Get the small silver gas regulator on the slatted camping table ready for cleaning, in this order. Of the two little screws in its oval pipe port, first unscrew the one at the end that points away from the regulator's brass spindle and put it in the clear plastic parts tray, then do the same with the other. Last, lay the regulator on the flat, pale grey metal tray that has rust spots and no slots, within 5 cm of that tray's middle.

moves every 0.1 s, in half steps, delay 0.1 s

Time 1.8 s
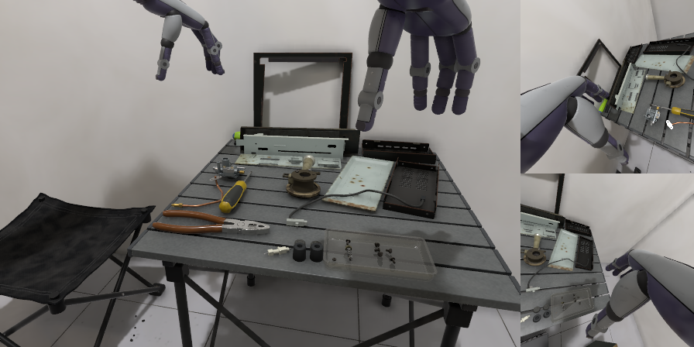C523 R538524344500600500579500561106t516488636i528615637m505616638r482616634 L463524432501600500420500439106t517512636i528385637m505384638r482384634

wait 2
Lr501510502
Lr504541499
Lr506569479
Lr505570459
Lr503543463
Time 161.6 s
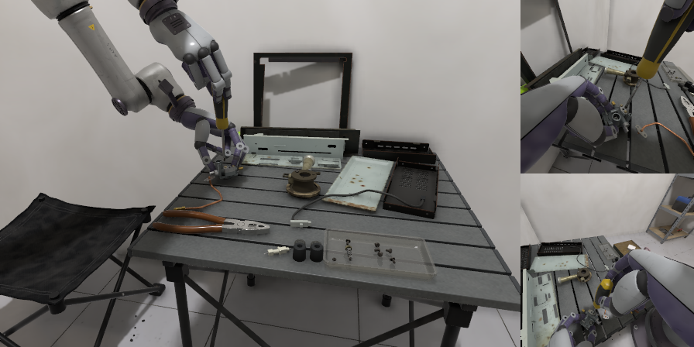C523 R479531410529592527554508416016t514535636i524569638m506565637r489528571 L478574425519579442405500469031t517471636i524427637m505421637r489472570

R500506500 Li501505499m499517493
Li501505500m499517494
Li501505499m499517493
Li501505499m499517494
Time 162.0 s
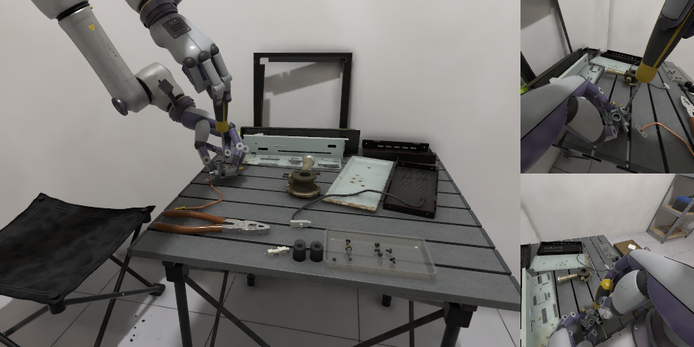C523 R479532410529592527554508416016t514535636i524569638m505565637r489528571 L478574425519579441405500469030t517471636i524427637m505422637r489472570

Lt496480494i501504499m499516494
Rt503523492i499484494m500493497 Lt496481495i501503499m499516494
Li501503499m499516494
Li501503499m499516494
Li501503499m499516494
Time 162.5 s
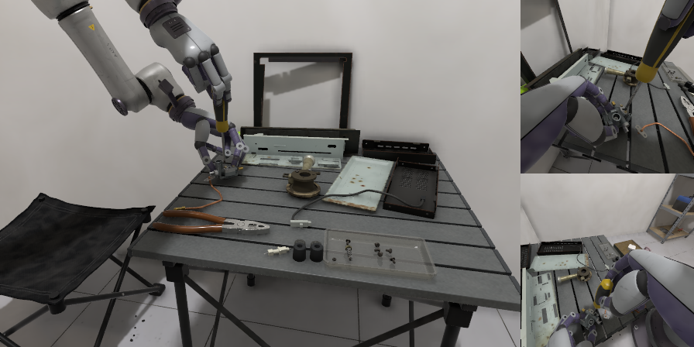C523 R479532410529592527554508416016t514535636i524569638m505565637r489528571 L478574425519579441405500469031t517471636i524427637m506422637r489472570

Lt496480494i501504499m499516494
Lt497479494i501504500m499517494
Lt497478493i501505499m499517493
R500502500500504500500 Li501505499m499517493
R497504500499510499500 Lt496479494i501504499m499517494
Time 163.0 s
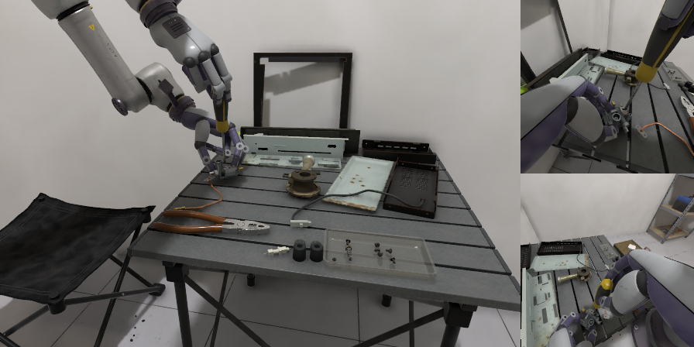C523 R479532410529592527554508416016t514535636i524569638m505565637r489528571 L478574425519579441405500469030t517471636i524427637m506422637r489472570

Li501504499m499517494
Lt496480494i501504499m499517494
Li501504499m499516494
Li501504499m499516494
Li501504499m499516494
R500502500 Li501504499m499516494
R501504499 Li501504499m499517494
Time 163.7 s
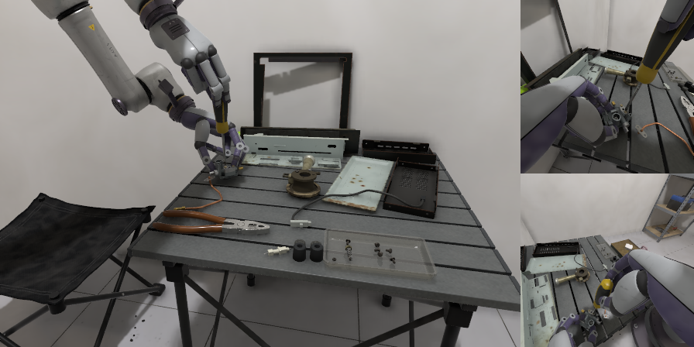C523 R479533410531592526551507414016t514535636i524569638m505565637r489528571 L478574425519579441405500469031t517471636i524427637m505421637r489472570

R501508499 Li501504499m499517494
R500510500 Li501504499m499517494
Li501504499m499517494
Rt503524491i499483494 Lt496479494i501504499m499517494
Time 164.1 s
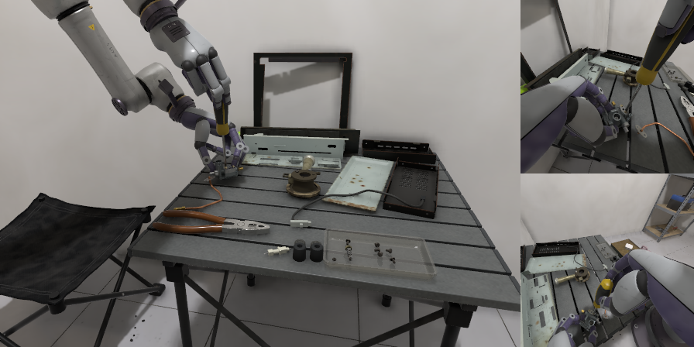C523 R479534410531592526551507414015t514535636i524569638m506565637r489528571 L478574425519579441405500469030t517471636i524427637m505421637r489472570

Li501504499m499517494
Li501504499m499517493
Li501504499m499517493
R500506500499484499500 Li501504499m499517494
R501506499499460496500 Li501504499m499517494
R504506499499434493500 Li501504499m499517494
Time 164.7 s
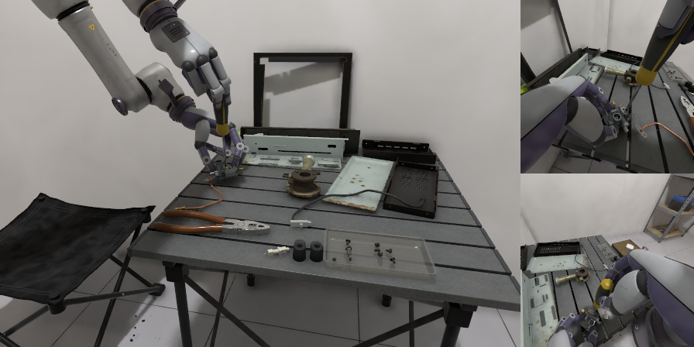C523 R479534410531591527554506416015t514535636i524569638m506565637r489528571 L478574425519579442405500469030t517471636i524427637m506422637r489472570

R507504499498416491500 Li501504499m499517494
R507504499496404490500t502525491i499482494 Li501504499m499517494
R506504497498400489500 Li501504499m499517494
R504504499498398489500i499482493 Li501504499m499517494
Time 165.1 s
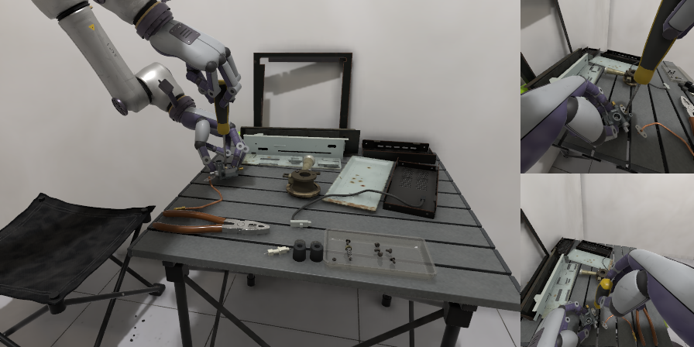C523 R480534410516590540592500461015t515535636i524569638m505565636r489528571 L478574425519579442405500469030t517471636i524427637m505422637r489472570

R503504503495398488500m500494498 Li501504499m499517494
R501504504495402488500 Li501505500m499517494
R503504503498404489500 Li501505500m499517494
R503504503499408490500 Li501504499m499517494
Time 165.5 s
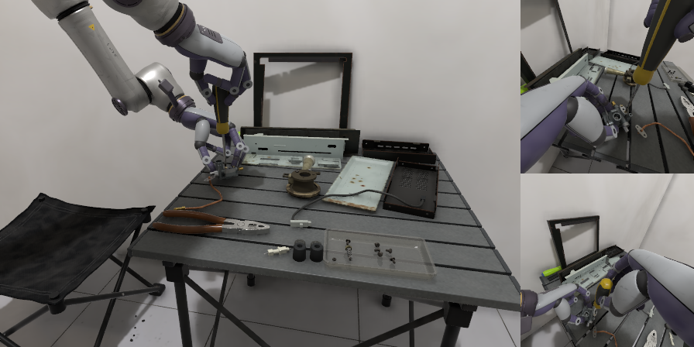C523 R480534411492591541593492535015t515535636i524570638m506565636r489528571 L478574425519579442405500469030t517471636i524427637m505421637r489472570

R501504504498414491500 Lt496481495i501504499m499516494
R503504503499416493500 Lt495483496i501503499m499515495
R501504501500426494500 Lt495483495i501503499
R501504501500436494500 Li501503499m499515495
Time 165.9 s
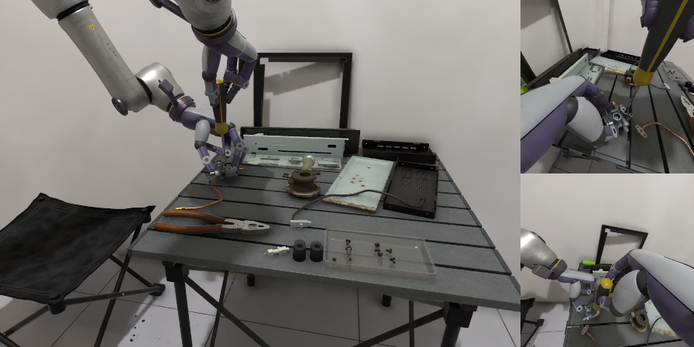C523 R480534412475593528551488585015t515535636i524570638m505565637r489528571 L478574425519579442405500469031t517471636i524427637m505421637r489472570

R499504501502442493500 Li501502499m499515495
R499506501500448494500 Li501503499
R500506503499452496500 Lt496481494i501504499m499516494
R501504501500456497500t501524491 Lt496479494i501505499m499517494
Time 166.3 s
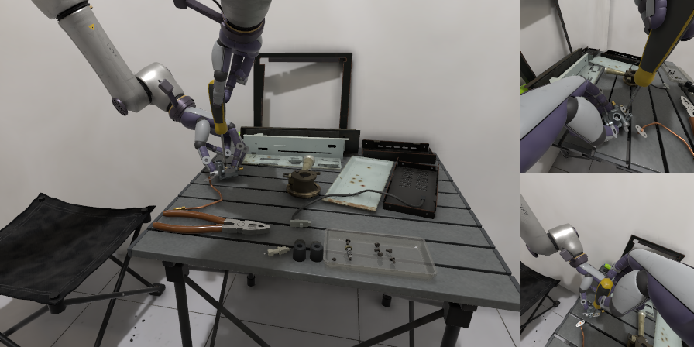C523 R479534412471594515509487599015t515536636i524570638m505565637r489528571 L478574425519579442405500469031t517471636i524427637m506421637r489472570

R497504500502458496500 Lt496478494i501505499m499517494
R496504501502460496500 Lt496478493i501506499m499518493
R500504503501460499500 Li501505499
R500504500501458499500 Li501505499m499517494
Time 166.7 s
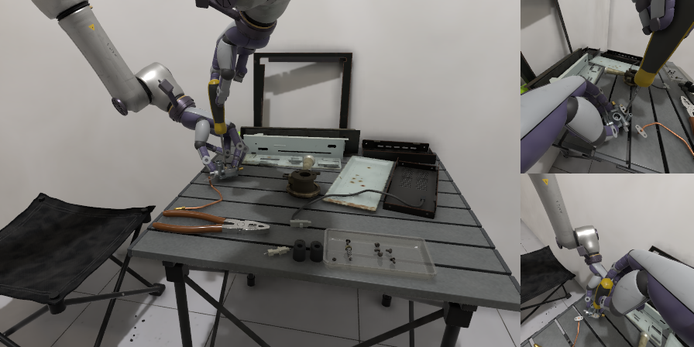C523 R479533412471596505477488597015t515536636i524570638m506565637r489528571 L478574425519579442405500469030t517471636i524427637m506421637r489472570

R499506499500456497500 Lt496479494i501505499m499517494
R500506497499468499500 Li501505499m499517494
R500506500497486500500 Li501505499m499517494
Lt495480494i501504499m499517494
